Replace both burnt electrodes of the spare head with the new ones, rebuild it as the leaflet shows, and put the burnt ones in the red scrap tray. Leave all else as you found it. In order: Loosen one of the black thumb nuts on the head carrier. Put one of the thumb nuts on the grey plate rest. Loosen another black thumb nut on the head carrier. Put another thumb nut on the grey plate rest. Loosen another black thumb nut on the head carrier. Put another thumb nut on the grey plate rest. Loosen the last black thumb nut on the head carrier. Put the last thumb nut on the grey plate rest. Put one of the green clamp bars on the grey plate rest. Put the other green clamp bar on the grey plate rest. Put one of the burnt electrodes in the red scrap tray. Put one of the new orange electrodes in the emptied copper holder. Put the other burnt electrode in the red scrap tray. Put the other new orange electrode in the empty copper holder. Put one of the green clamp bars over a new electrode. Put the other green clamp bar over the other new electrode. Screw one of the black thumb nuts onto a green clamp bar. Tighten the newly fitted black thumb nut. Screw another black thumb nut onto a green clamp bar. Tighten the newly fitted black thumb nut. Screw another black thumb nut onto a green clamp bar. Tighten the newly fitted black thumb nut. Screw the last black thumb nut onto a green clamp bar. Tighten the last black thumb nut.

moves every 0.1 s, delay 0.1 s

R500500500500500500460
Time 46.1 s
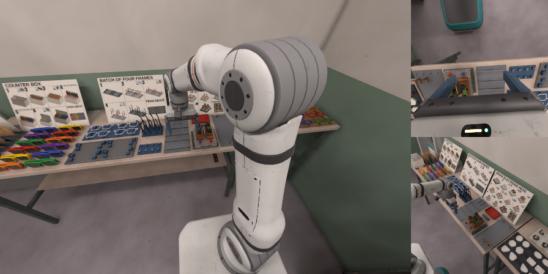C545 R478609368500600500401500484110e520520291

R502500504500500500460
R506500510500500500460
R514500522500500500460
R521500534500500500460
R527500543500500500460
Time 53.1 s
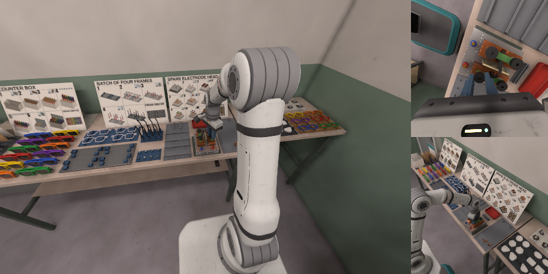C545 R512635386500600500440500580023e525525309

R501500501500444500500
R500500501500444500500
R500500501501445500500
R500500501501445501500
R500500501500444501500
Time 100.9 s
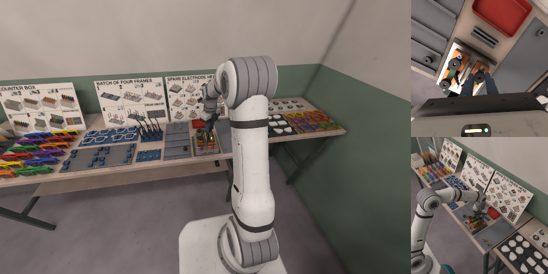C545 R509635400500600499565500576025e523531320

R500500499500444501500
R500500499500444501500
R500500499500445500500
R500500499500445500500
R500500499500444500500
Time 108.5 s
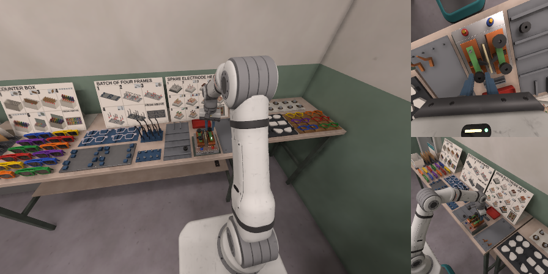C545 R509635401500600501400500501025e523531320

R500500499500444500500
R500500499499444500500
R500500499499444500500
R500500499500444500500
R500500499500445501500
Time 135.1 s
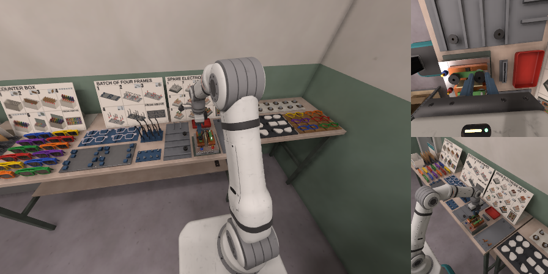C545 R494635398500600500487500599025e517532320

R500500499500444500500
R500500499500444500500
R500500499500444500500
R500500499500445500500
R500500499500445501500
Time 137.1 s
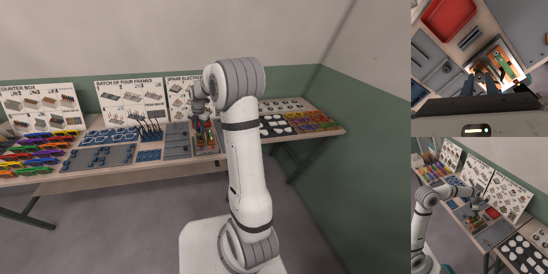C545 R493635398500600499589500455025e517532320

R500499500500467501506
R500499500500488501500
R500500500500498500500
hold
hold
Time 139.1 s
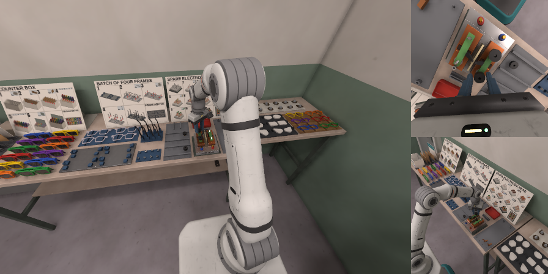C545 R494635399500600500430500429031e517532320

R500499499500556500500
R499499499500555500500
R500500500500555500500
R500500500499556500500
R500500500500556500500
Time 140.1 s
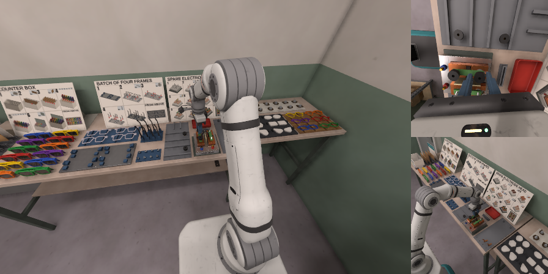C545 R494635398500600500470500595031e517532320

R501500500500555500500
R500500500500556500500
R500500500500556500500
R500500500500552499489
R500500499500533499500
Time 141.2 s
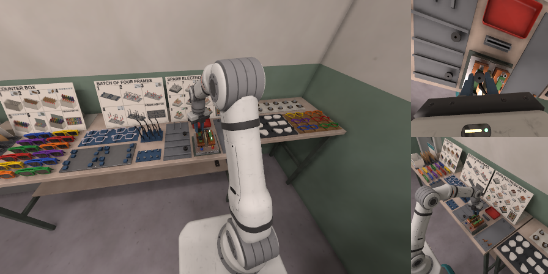C545 R494635398500600499585500553025e517532320

R500499500500456500500
R500499500500446500500
R500499500500445501500
R500499500500445501500
R500499500500444500500
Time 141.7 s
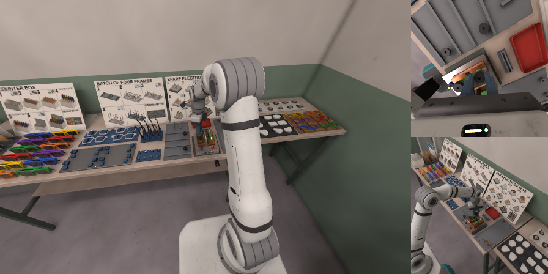C545 R494635398500600500527500596025e517532320

R500499499500444500500
R500499499500445500500
R500499499500445500500
R500499499500444500500
R500499499500444500500
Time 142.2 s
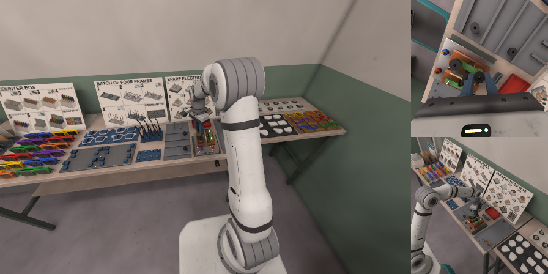C545 R494635398500600500432500573025e517532320

R500499499500444500500
R500499499500444500500
R500499499500445500500
R500499499499445500500
R501499499499444500500
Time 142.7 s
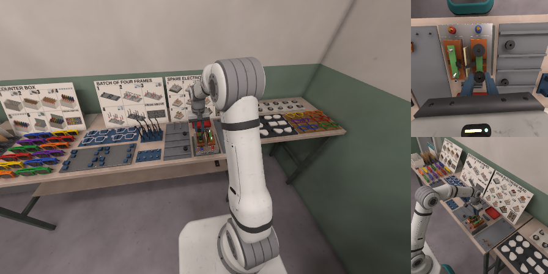C545 R494635399500600501405500470025e517532320

R501499499500444501500
R501500499500445501500
R501500499500445500500
R501500499500444499500
R501500499500444500500
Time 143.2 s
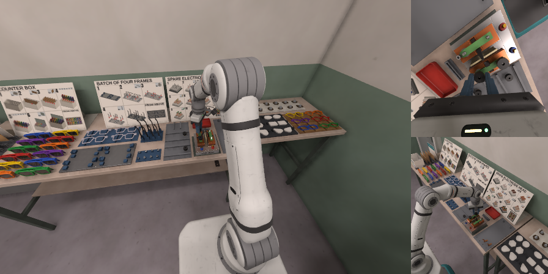C545 R493635399499600500477500403025e517532320

R501500499500444500500
R501500499500444500500
R501499500500445500500
R501499500500445500500
R501499500500444500500
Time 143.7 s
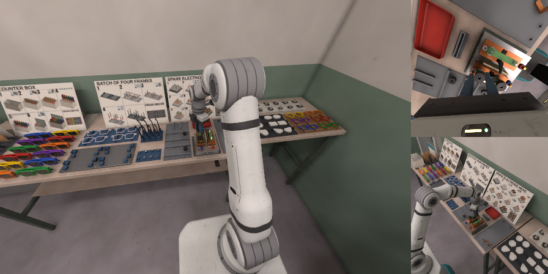C545 R493635398499600499571500430025e517532320

R501499500500444500500
R501499500501448500515
R500500500501467500506
R500500500500488500500
hold
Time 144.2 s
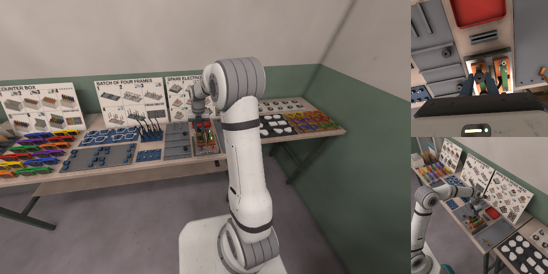C545 R493635398500600500600500502026e517532320

hold
hold
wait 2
R500499500500522500500
R500499500500545500500
R500500500500555500500
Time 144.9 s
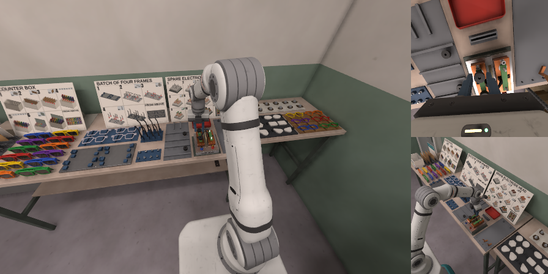C545 R493635398500600499600500491031e517532320

R500500500500555500500
R500500500500555500500
R500500500500555500500
R500500499500555500500
R500500499500555499500
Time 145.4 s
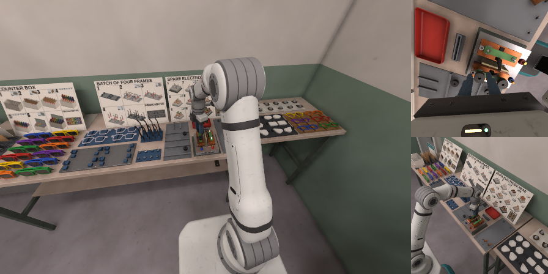C545 R493635398499600500545500411031e517532320

R500500499499555499500
R500500500499555500500
R501500500500555500500
R501499500500555500500
R500499500500555500500
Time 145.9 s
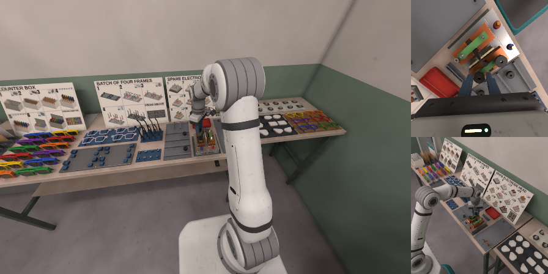C545 R493635399500600500448500415031e517532320

R500500500500555500500
R500500500500555500500
R500500500500555500500
R500500500500555500500
R500500500500551500487
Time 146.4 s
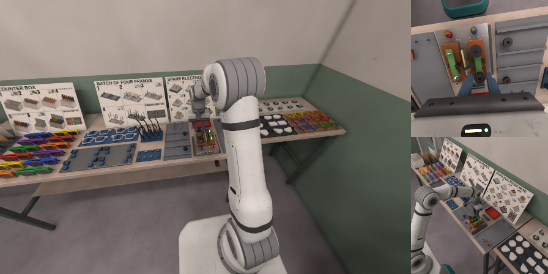C545 R494635399500600500400500500031e517532320

R500500500500532500500
R500500500500512500500
hold
R500500499500496500500
R500500499500477500493
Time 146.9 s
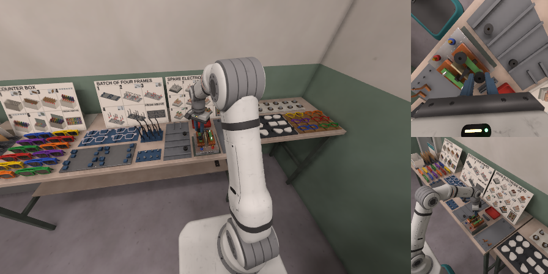C545 R494635399500600500412500547025e517532320

R500500499500457500504
R501500499500447500500
R501500499500445500500
R500500499500444500500
R500500499500444500500
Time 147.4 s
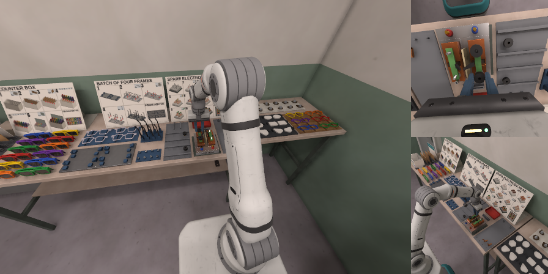C545 R494635399500600500403500477025e518531320

R501500499500444500500
R501499499500445500500
R500499499500445500500
R500500499500444500500
R500500499500444500500
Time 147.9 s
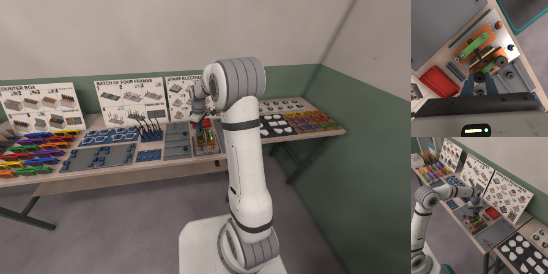C545 R493635399499600500459500409025e518531319

R500499499500445500500
R500499499500445500500
R500498499500444500500
R500497499500444500500
R500497500500445500500
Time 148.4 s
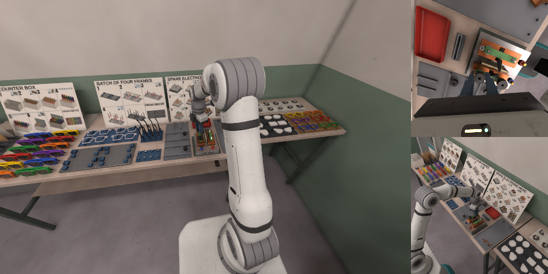C545 R493635398500600500565500424025e517531320

R500498500500445500500
R500498500500449500500
R500498500500468500500
R500499500500488501500
hold
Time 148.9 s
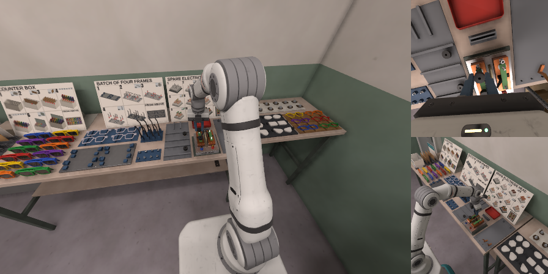C545 R493634398500600499600500501025e517531319

R500500500500500500500
R500499500
R500495500
R499491500500502500500
R494487501500515500500
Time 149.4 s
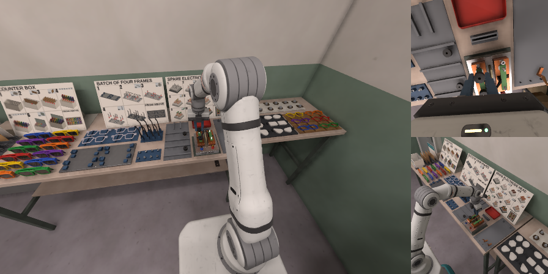C545 R493633398500600499600500503025e518531319

R488485503500531500500
R479488506500543500500
R470492508500549500500
R464496510499551500500
R462498511500552500500
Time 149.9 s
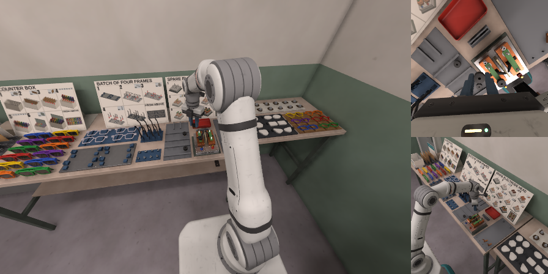C545 R484627400500600499585500447025e514532320

R462501511500553500500
R464505510500553500500
R469511509500553500500
R475516507500553500500
R480521506500552500500
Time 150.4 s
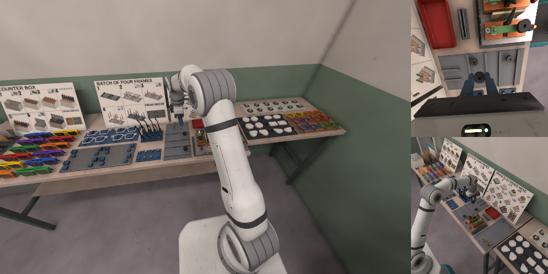C545 R466629407500600499505499400025e504540327

R485525505500552500500
R489530503500553500500
R492533502501552500500
R495531501501544500500
R498526500500535500500
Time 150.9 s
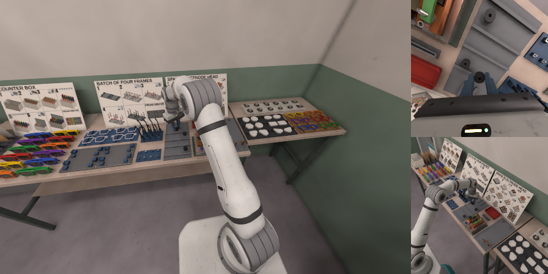C545 R458643409500600500420500440025e498548333

R500519500500520501500
R500514500500507501500
R500507500500501500500
hold
hold
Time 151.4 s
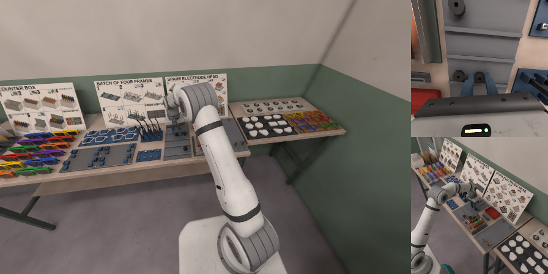C545 R458653410499600500405499469025e497551336

R501500500500500500514
R501500499500500500510
hold
hold
hold
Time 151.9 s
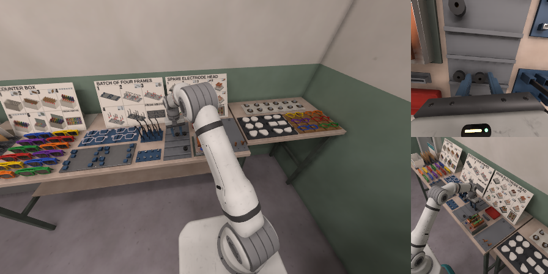C545 R458653409500600500405500469038e497551336

hold
R500492500
R499483500500502500500
R500476500500513500500
R501473499500526500500
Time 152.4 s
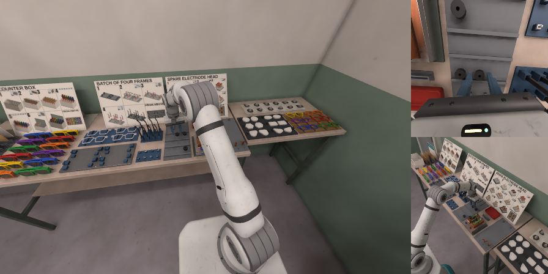C545 R458648410500600500404500472035e497550335

R504468498500540500500
R507465495500549500500
R512466492500552500500
R516472489500553500500
R522479485499554500500
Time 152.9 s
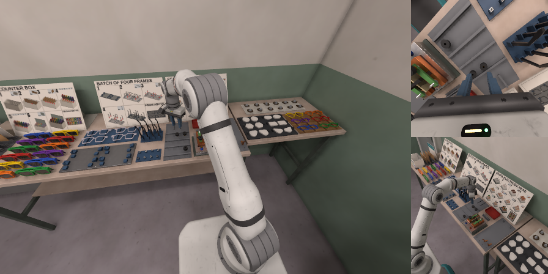C545 R462631407500600500413500550035e501543329

R527485481499554500500
R534491478500553499500
R538497476500553499500
R539499475500553500500
R539500474499553500500
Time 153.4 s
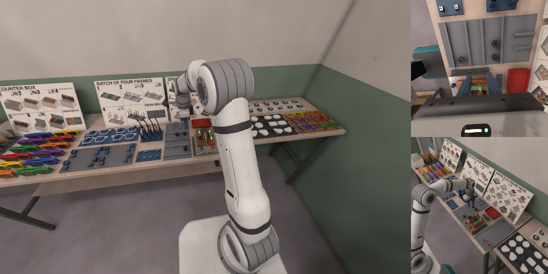C545 R479626395500600500495500600035e511532318

R537503475499553500500
R532507478500552499500
R524512484500547499500
R515516489499538499500
R508517495499522500500
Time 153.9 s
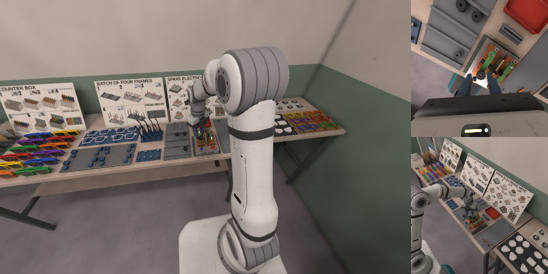C545 R495630383500600500576500565035e520525307

R502515499500508500479
R500509500
hold
hold
hold
